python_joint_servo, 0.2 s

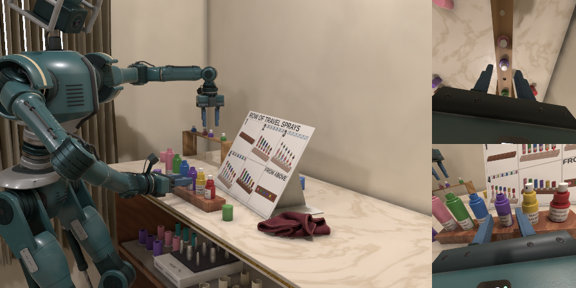R joints 59 24 -114 102 -64 -41 -55, 412 99 72, 55 83 -8, 83 -55 0, 45. L joints 101 94 -100 85 90 -89 -66, 345 608 175, 2 0 -100, 84 55 2, 44. Torso joints 410. Base. Camera 956 -1338 497, -28 94 -20, 96 29 0
right.servo_j([1.030, 0.425, -1.981, 1.774, -1.119, -0.708, -0.964])
right.gripper.move(0.045)
left.servo_j([1.755, 1.643, -1.745, 1.476, 1.562, -1.559, -1.154])
left.gripper.move(0.044)
torso.move(0.410)
base.move(0.000, 0.000, 0.000)

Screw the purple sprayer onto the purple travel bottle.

right.servo_j([1.033, 0.387, -1.966, 1.734, -1.099, -0.694, -0.964])
left.servo_j([1.704, 1.634, -1.786, 1.469, 1.576, -1.469, -1.156])
